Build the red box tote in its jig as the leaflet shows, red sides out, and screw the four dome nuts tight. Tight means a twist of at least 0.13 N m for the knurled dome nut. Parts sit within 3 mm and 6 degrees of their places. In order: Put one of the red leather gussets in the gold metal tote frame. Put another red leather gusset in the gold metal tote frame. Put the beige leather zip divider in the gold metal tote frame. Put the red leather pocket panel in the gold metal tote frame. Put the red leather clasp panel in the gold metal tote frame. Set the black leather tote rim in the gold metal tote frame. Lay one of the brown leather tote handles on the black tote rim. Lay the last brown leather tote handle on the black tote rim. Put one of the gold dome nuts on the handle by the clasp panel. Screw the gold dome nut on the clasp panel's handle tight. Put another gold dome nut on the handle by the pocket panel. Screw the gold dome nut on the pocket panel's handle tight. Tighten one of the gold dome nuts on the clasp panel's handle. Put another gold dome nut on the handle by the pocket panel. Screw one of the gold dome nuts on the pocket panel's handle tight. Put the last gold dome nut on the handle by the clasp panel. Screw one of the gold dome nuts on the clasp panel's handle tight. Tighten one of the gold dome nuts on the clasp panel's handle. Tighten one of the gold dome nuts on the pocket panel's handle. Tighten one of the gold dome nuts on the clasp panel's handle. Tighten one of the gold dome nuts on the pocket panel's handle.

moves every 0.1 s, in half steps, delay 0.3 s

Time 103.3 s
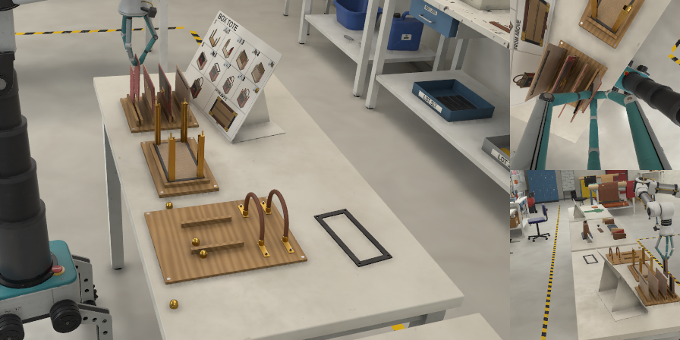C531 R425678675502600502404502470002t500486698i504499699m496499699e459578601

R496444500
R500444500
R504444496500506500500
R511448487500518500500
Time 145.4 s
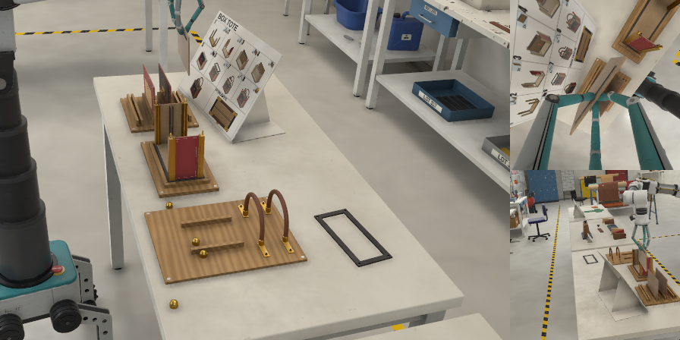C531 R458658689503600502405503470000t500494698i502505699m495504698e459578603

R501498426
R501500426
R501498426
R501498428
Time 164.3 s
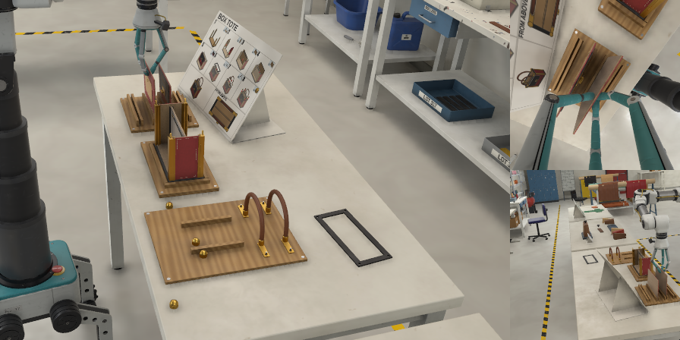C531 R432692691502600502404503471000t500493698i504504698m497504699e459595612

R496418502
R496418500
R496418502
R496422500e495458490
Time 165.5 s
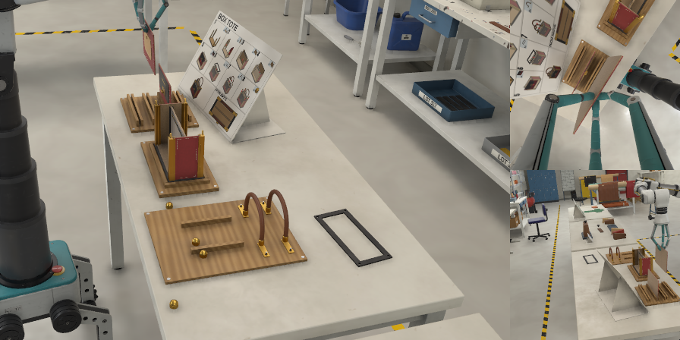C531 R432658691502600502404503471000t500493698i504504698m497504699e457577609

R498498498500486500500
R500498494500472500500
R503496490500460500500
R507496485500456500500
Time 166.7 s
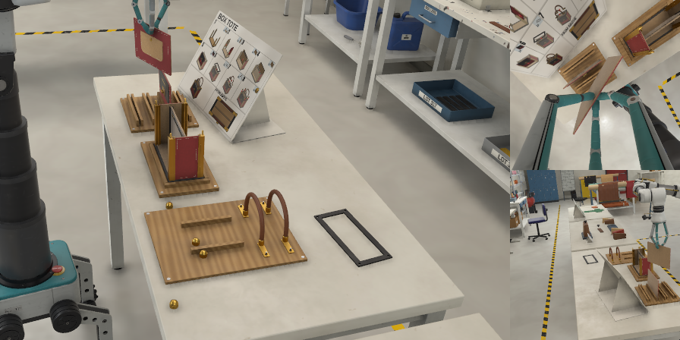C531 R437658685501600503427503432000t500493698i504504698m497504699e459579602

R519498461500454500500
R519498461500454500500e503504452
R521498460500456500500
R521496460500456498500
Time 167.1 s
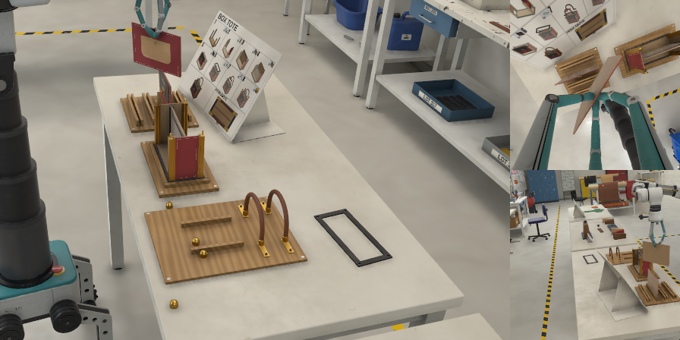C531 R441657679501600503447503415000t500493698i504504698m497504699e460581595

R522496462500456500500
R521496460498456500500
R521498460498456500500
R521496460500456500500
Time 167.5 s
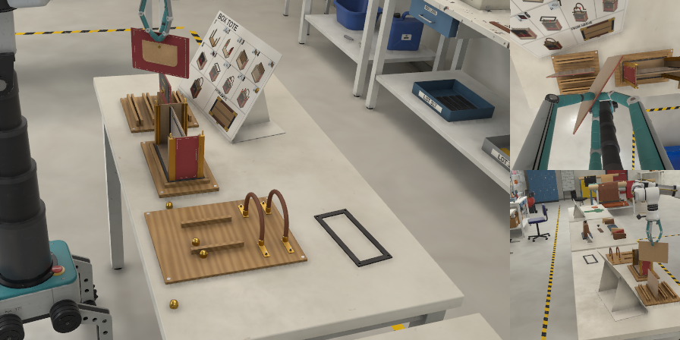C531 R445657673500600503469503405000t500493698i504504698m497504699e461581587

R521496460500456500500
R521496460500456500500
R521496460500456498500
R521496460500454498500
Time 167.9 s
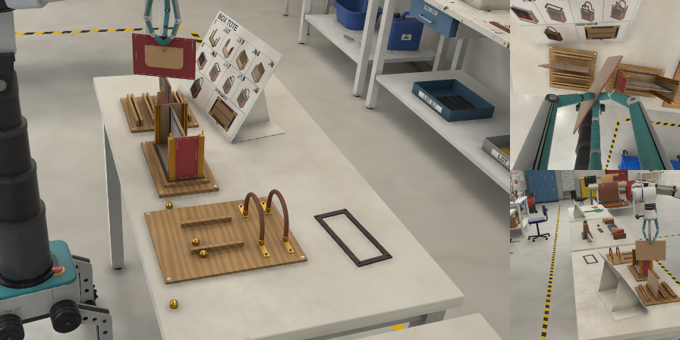C531 R449657667499600503494503400000t500493698i504504698m497504699e461583580

R519496461500454500500
R519496461498456500500
R519496461498456500500e493504454
R522496462500456500500
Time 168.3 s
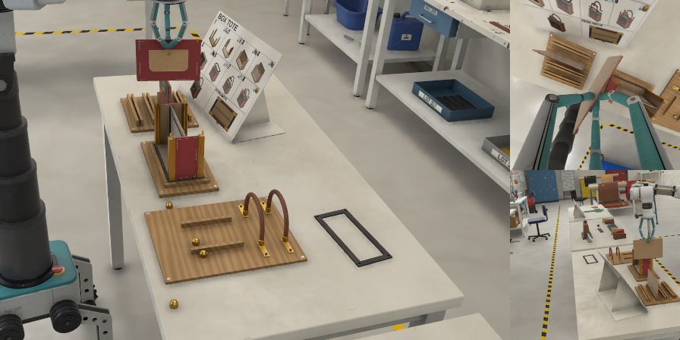C531 R453657661499600503519503402000t500493698i504504698m497504699e460584573

R521496460500456500500
R521496460500456500500
R521496460500456500500
R519496461500456500500
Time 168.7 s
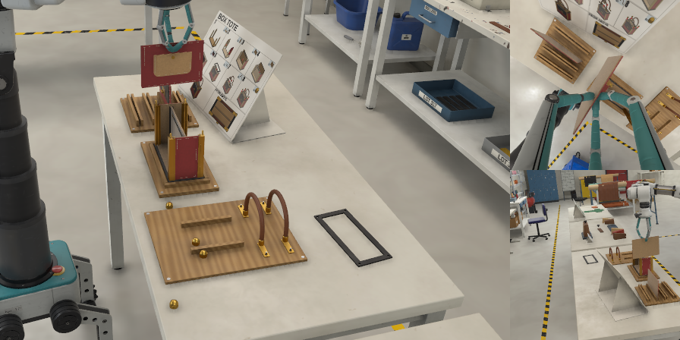C531 R456657656498600502543503410000t500493698i504504698m497504699e459585566

R519496461500454500500
R519496461500454498500
R519498461500456498500
R521498460498456498500
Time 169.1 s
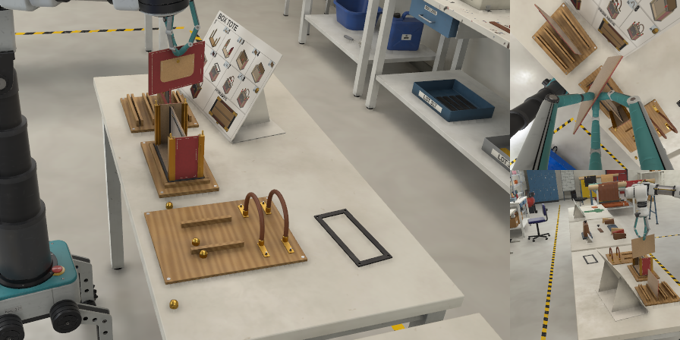C531 R459657649497600502564503423000t500493698i504504698m497504699e458586559

R521498460498456500500
R522498462498456500500
R520500463500456500500
R519502461500456500500
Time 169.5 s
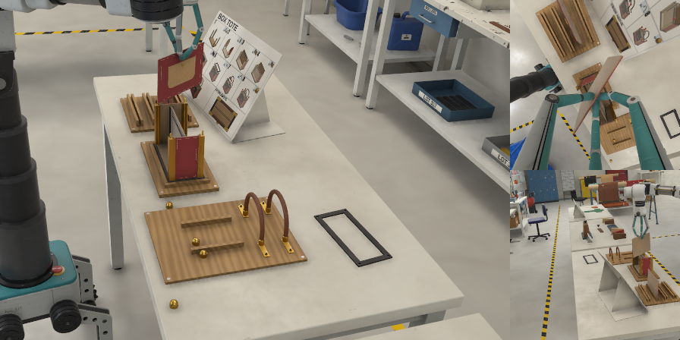C531 R462657643498600501581502442000t500493698i504504698m497504699e455588553

R519502459500456500500e479504455
R519502459500456500500
R519504461500454500500
R517504461500454500500
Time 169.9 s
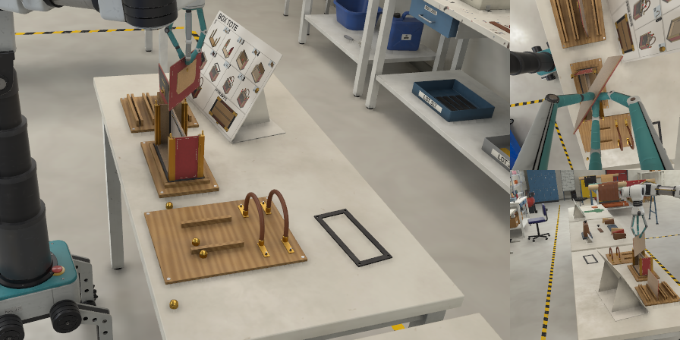C531 R465657637497600500593503464000t500493698i504504698m497504699e453589547

R516504463500456500500
R514504465500456500500
R512504471500456498500
R508504477498456498500
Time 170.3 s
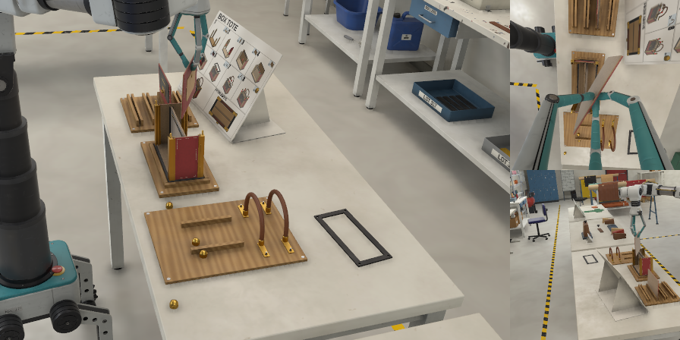C531 R468658630497600500599503488000t500493698i504504698m497504699e450590541

R505502486498456498500
R503500490498458500500
R502498494500468500500
hold
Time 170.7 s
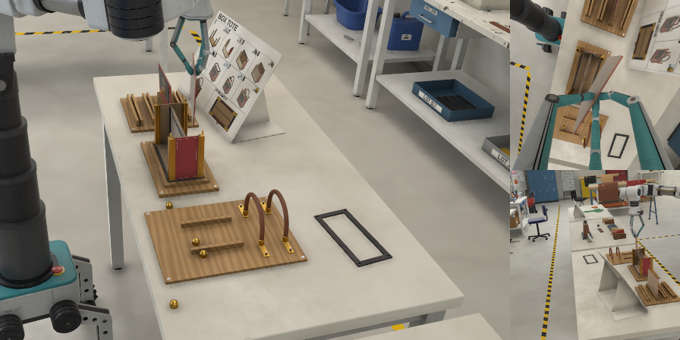C531 R470659625498600499599502513000t500493698i504504698m497504699e448591537

hold
hold
hold
R496500502
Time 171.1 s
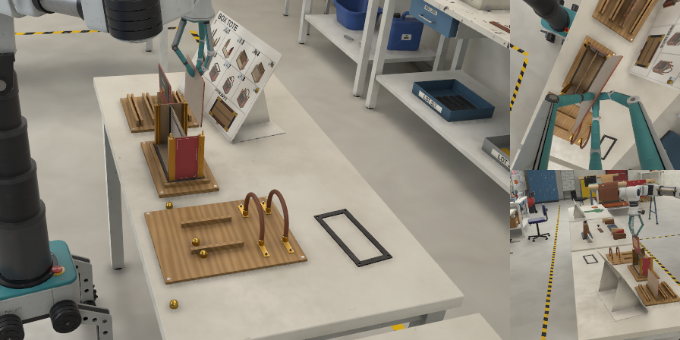C531 R470660623498600499596503529000t500493698i504504698m497504699e447592536

R496502502
R496506502500502498500
R494508502
R494508500
R494510500500500498500
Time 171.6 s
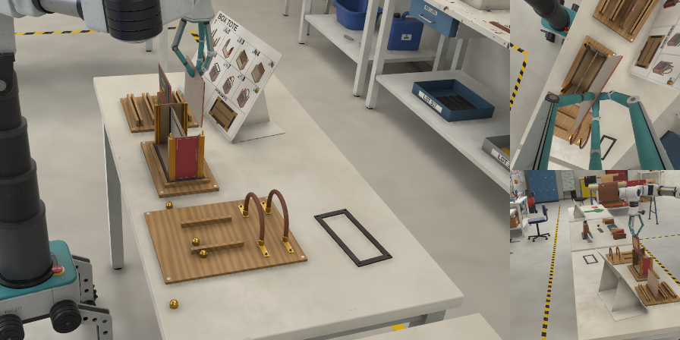C531 R470660623498600499595502530000t500493698i504504698m497504699e447592536

R496510500
R496510502502500496500
R496508502
R496506500
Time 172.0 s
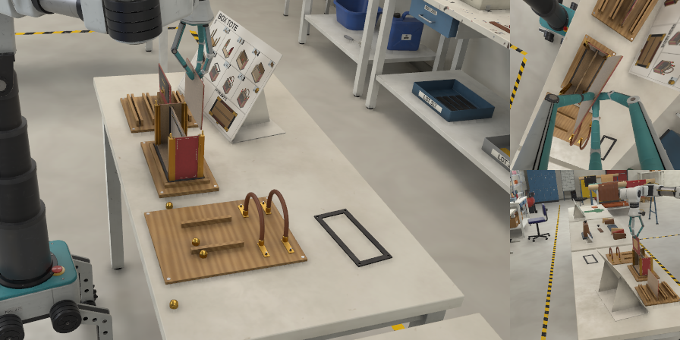C531 R470662623499600499596501529000t500493698i504504698m497504699e447592536

hold
hold
hold
hold
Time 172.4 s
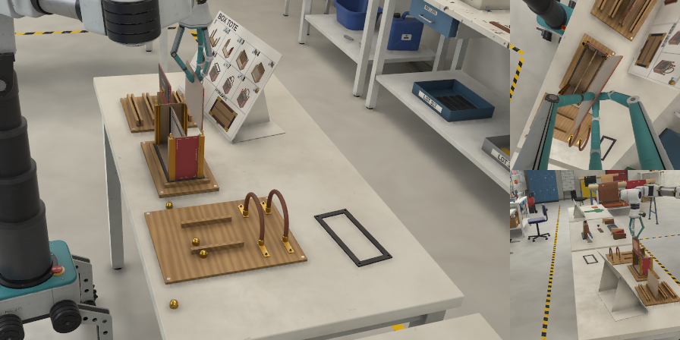C531 R470664623500600499596500529000t500493698i504504698m497504699e447593535

hold
R496498502
R496500502498502500500
hold
R498502500
R498502500
R498506500
R496510500e495498492
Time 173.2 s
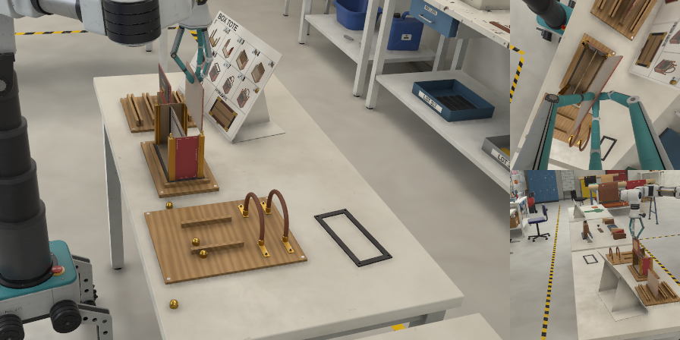C531 R470664623500600499596500528000t500493698i504504698m497504699e447593535

R496512502
R496512502
R496512502
R496514502
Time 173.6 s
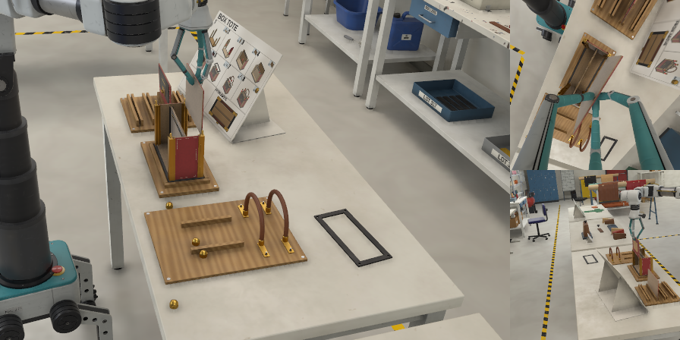C531 R470666623500600499596500528000t500493698i504504698m497504699e447594535

R496514502
R496514502
R496510500
R496506500
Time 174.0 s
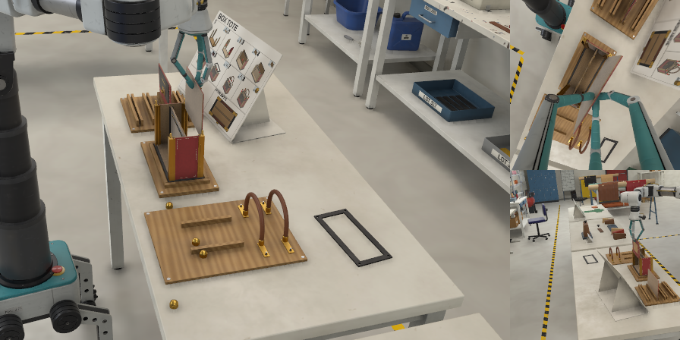C531 R470668623500600499596500528000t500493698i504504698m497504699e447594535

hold
hold
R498498502
hold
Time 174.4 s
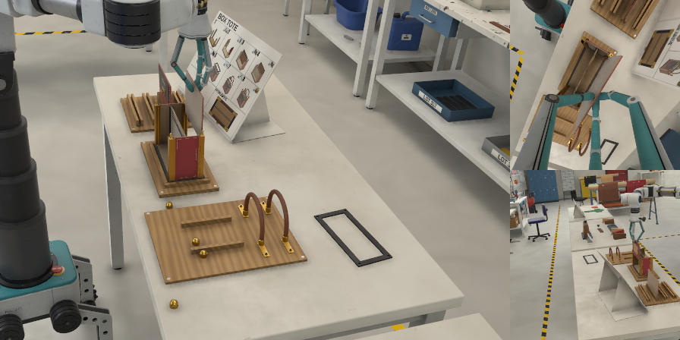C531 R470671623500600498596500528000t500493698i504504698m497504699e447594535

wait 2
R496500502
R496502500
R496508500
R496512500
R496518500
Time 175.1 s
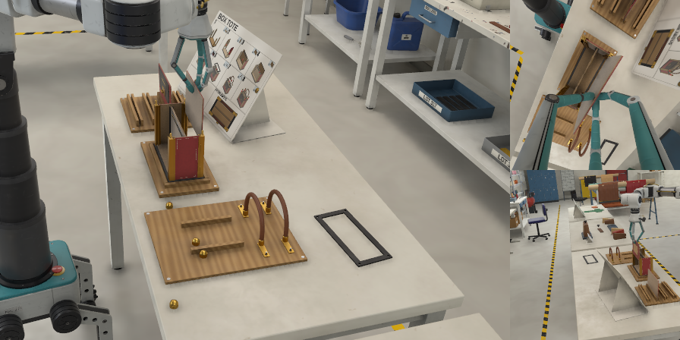C531 R470671623500600499596500528000t500493698i504504698m497504699e447595535

R496522500
R496526500
R496528502
R496528502
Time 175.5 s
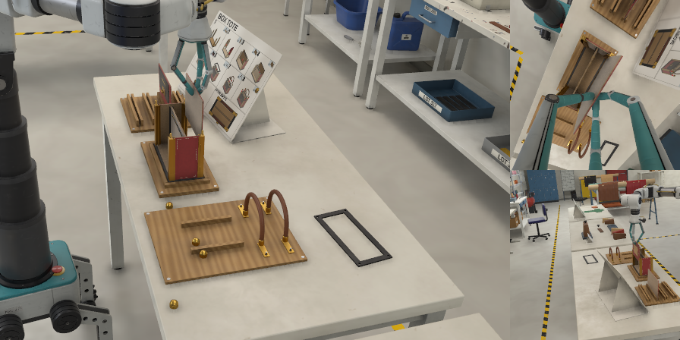C531 R470673623500600499596500528000t500493698i504504698m497504699e447595535

R496530502
R498530500
R498530500
R498528500
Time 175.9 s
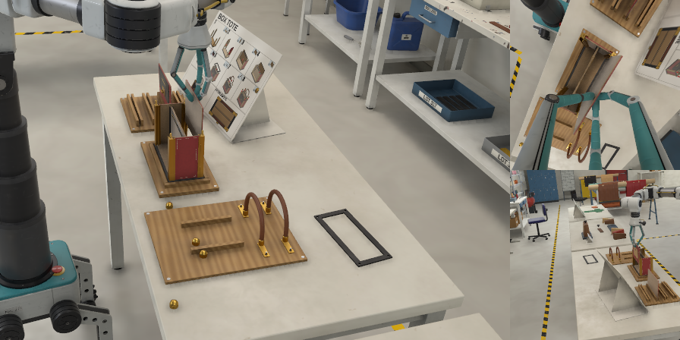C531 R470678623500600499596500528000t500493698i504504698m497504699e447597535

R496528500
R496528500
R496530502502500498500
R496530502
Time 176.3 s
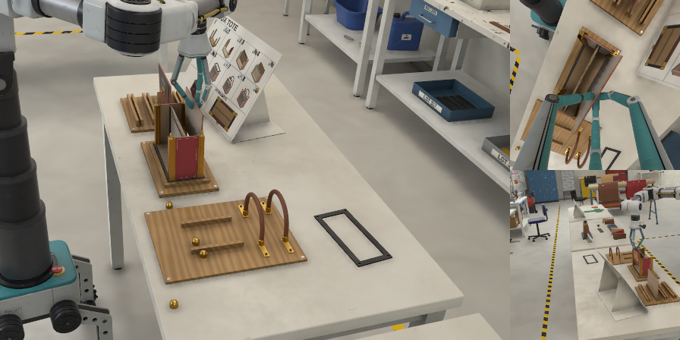C531 R470683623500600498596500528000t500493698i504504698m497504699e447599536

R496530500
R496528500
R498526502
R498524502
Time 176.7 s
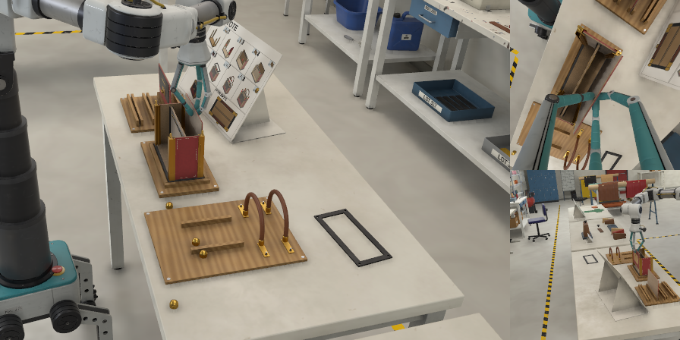C531 R470689623501600499596500528000t500493698i504504698m497504699e447601536

R498520502
R496514502
R496508500
R496504500
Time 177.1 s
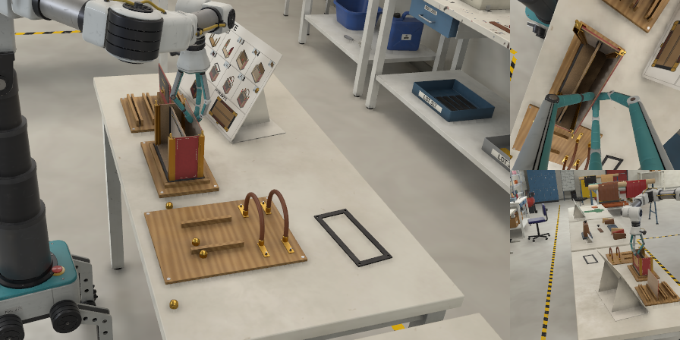C531 R470693623501600499596499528000t500493698i504504698m497504699e448603536

hold
hold
Rt500523490i473483485m528482484
Rt500508497i490494496m510494496
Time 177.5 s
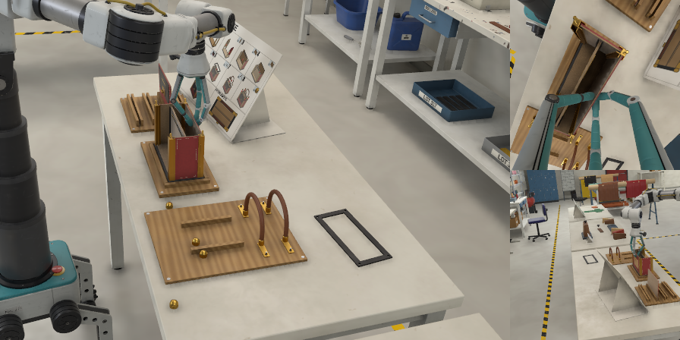C531 R470696623501600499596499528000t500493698i504504698m497504699e448603536

Rt500499500i501500500m499500500
Rt500499500i501500500m499500500
Rt500499500i501500500m499500500
Rt500499500i502500500m498500500
Rt500494500i505502500m494503500
Rt500492501i507503501m492503500
Ri507503501m492503500
Rt500499501i504501501m496501500
Rt500501500
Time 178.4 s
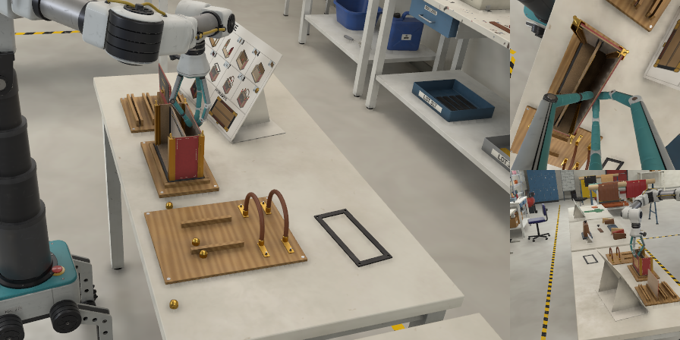C531 R470696623501600499596499528006t500489698i507506698m494506699e448604536

Rt500501500i501500500
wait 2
R498494502
R498488502
R498478502
R496470502e498484494
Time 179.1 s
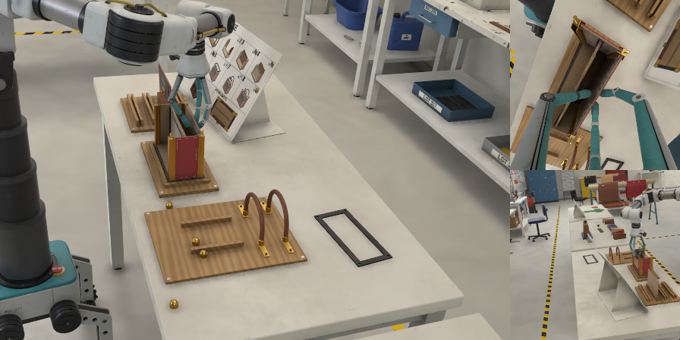C531 R470696623501600499596499528020t500484699i514508699m486508699e448604536

R496458500
R496450502
R495444510
R490442523t500497500i503501500m497501500
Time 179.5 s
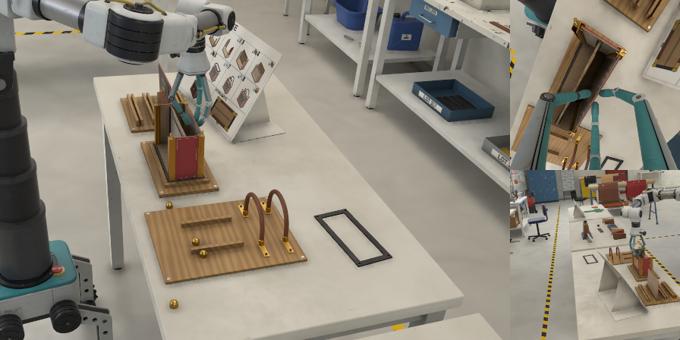C531 R470694623501600499596499528020t500484699i514508699m486508699e448603536

R483452539t500496500i504502500m496502500
R477468552t500496500i503502500
R472482562498500502500
R470492566
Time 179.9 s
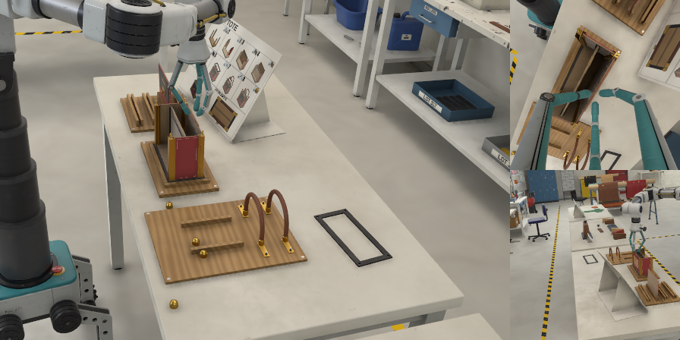C531 R470686624501600500596499528021t500483699i515508699m486509699e448599536

R471496568
R473498568
R472498566
R472498566e522496553
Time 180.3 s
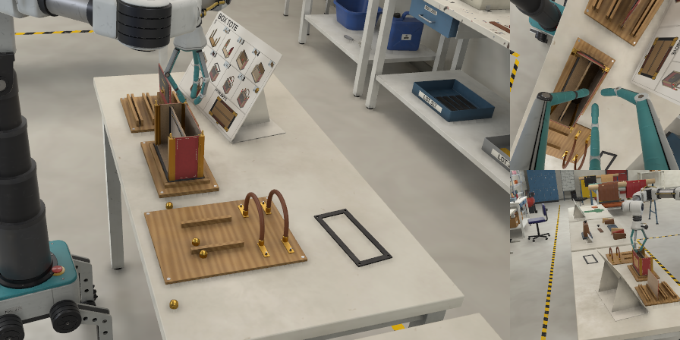C531 R466682633500600499596500528028t500479700i517510699m482510699e452598544

R472498566
R473496568500498500500
R471496568
R471498568
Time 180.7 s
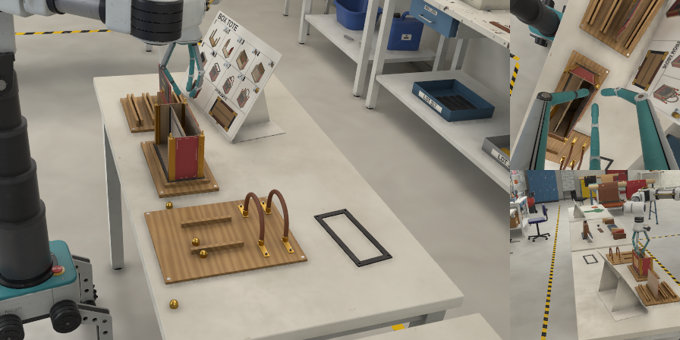C531 R462682644500600498596500528028t500479700i517510699m482510699e456599554

R471498568502500502500
R471498568
R471498568
R470498566
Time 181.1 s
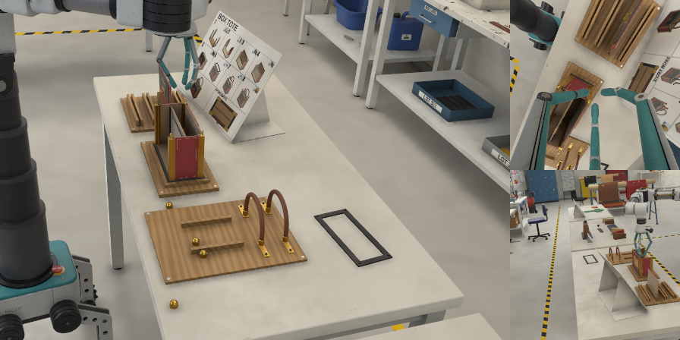C531 R458682654500600498596501529028t500479700i517510699m482510699e460598565

R470498566
R472498566500500500500
R470498566
R471498568
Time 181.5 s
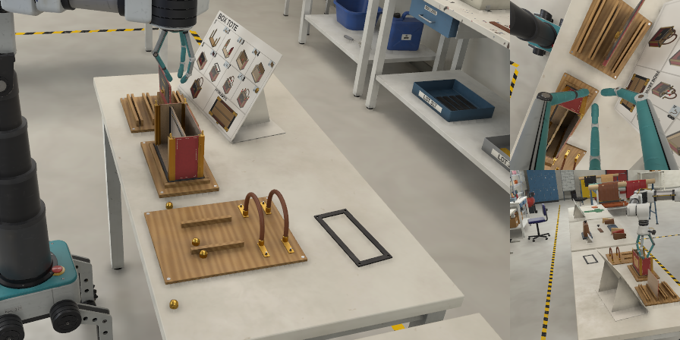C531 R454682665499600499596501529028t500479700i517510699m482510699e462599575

R471498568
R471498568
R470498566500498502500e496498562
R472498566
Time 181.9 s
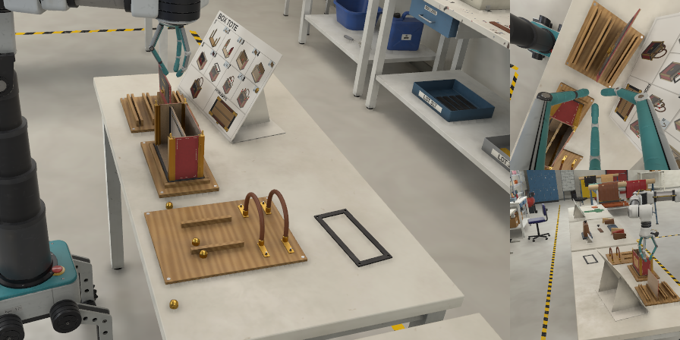C531 R449682676499600499596502529028t500479700i517510699m482510699e462599586

R472500566
R472504566
R474516562
R476526556
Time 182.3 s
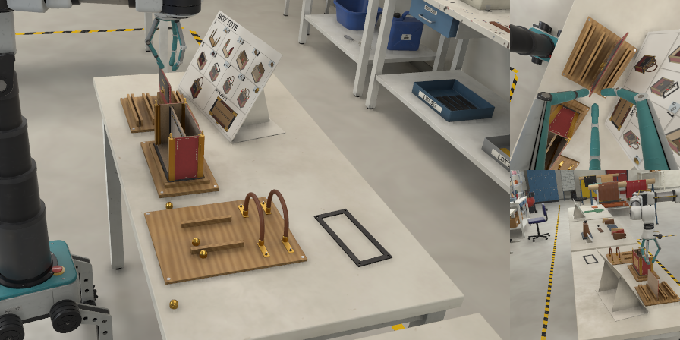C531 R445682687498600498596502529028t500479700i517510699m482510699e462599598

R483538539
R488544525
R495544510
R496538502
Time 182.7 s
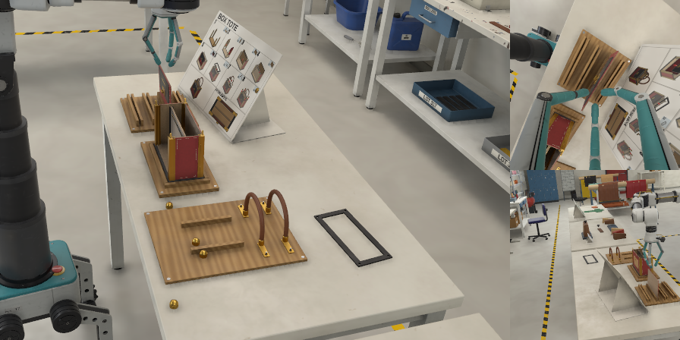C531 R441684697498600498596503529028t500479700i517510699m482510699e460601608

R496528500
R496520500
hold
hold
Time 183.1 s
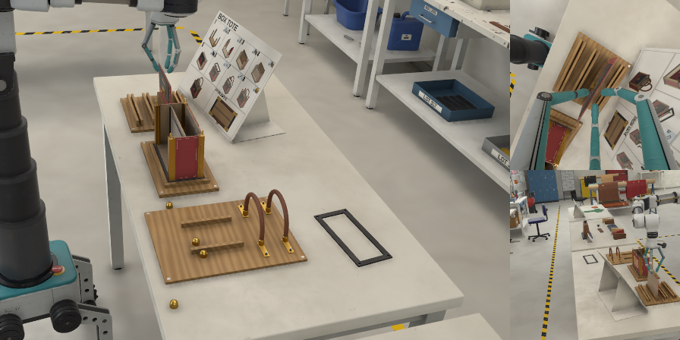C531 R440691700498600498596503529028t500479700i517510699m482510699e459605611

hold
hold
R498500502
R498504502
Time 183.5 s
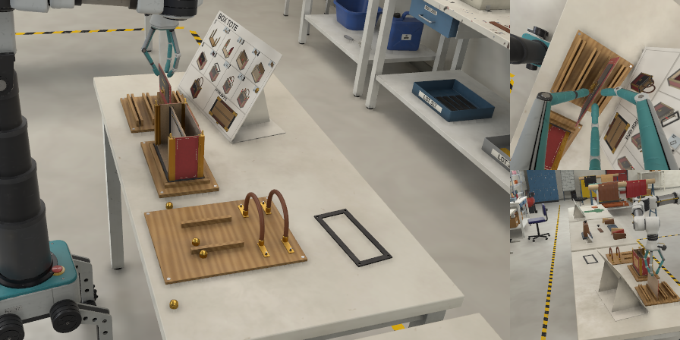C531 R440694700498600499596502529028t500479700i517510699m482510699e459606611

R498508502
R496512502
R496514502
R498514502
R498514500
R498514500
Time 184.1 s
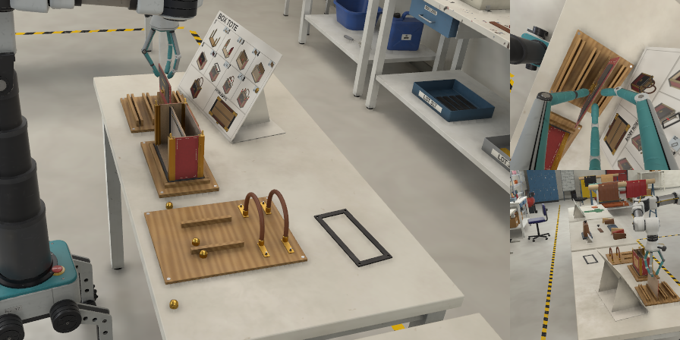C531 R440695700498600499596503529028t500479700i517510699m482510699e459607611

R496514500
R496510500
R496506500
hold
